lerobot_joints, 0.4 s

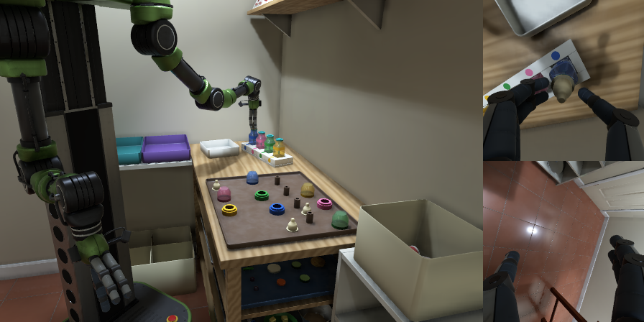R joints 14 -11 117 0 -103 0, 470 -319 856, 66 -17 -73, 71 -18 68, 126, tips 0 -75 146, 12 74 147, -12 74 147. L joints 88 44 58 -16 -67 -151, 84 914 951, 4 -1 -100, -41 91 -3, 42, tips 0 30 145, 12 -29 146, -12 -29 147. Torso joints 644. Base. Camera 994 -642 1350, -51 80 -32, 84 54 0
{"right_j1.pos": 14.3, "right_j2.pos": -11.5, "right_j3.pos": 117.1, "right_j4.pos": -0.1, "right_j5.pos": -102.8, "right_j6.pos": 0.2, "right_grip.pos": 100, "right_thumb_x.pos": 0.0, "right_thumb_y.pos": -74.9, "right_thumb_z.pos": 145.6, "right_index_x.pos": 11.5, "right_index_y.pos": 73.7, "right_index_z.pos": 146.7, "right_middle_x.pos": -11.5, "right_middle_y.pos": 73.7, "right_middle_z.pos": 146.7, "left_j1.pos": 87.9, "left_j2.pos": 44.0, "left_j3.pos": 58.1, "left_j4.pos": -15.9, "left_j5.pos": -67.1, "left_j6.pos": -151.4, "left_grip.pos": 33, "left_thumb_x.pos": 0.0, "left_thumb_y.pos": 30.1, "left_thumb_z.pos": 145.2, "left_index_x.pos": 11.5, "left_index_y.pos": -28.8, "left_index_z.pos": 146.1, "left_middle_x.pos": -11.5, "left_middle_y.pos": -29.1, "left_middle_z.pos": 146.8, "t1.pos": 644.1, "forward.pos": 0.0, "left.pos": 0.0, "turn_left.pos": 0.0}

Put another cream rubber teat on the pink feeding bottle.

{"right_j1.pos": 14.4, "right_j2.pos": -11.5, "right_j3.pos": 117.1, "right_j4.pos": -0.1, "right_j5.pos": -102.8, "right_j6.pos": 0.1, "right_grip.pos": 100, "right_thumb_x.pos": 0.0, "right_thumb_y.pos": -74.8, "right_thumb_z.pos": 145.6, "right_index_x.pos": 11.5, "right_index_y.pos": 73.6, "right_index_z.pos": 146.8, "right_middle_x.pos": -11.5, "right_middle_y.pos": 73.6, "right_middle_z.pos": 146.8, "left_j1.pos": 86.7, "left_j2.pos": 38.9, "left_j3.pos": 75.6, "left_j4.pos": -17.2, "left_j5.pos": -79.8, "left_j6.pos": -151.6, "left_grip.pos": 33, "left_thumb_x.pos": 0.0, "left_thumb_y.pos": 30.2, "left_thumb_z.pos": 145.1, "left_index_x.pos": 11.5, "left_index_y.pos": -28.9, "left_index_z.pos": 146.0, "left_middle_x.pos": -11.5, "left_middle_y.pos": -29.2, "left_middle_z.pos": 146.7, "t1.pos": 644.0, "forward.pos": 0.0, "left.pos": -0.1, "turn_left.pos": 0.0}
